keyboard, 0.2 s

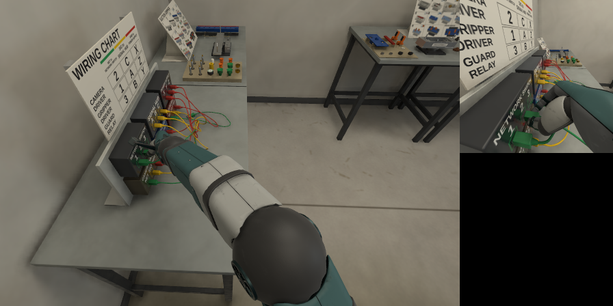R -268 533 474, -67 74 7, 15 3 99, 1, tips 13 37 123, 15 61 125, 6 45 63. Base. Head 53 49. Camera 698, 0 75 66, 100 0 0

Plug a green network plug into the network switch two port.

> a2 x1
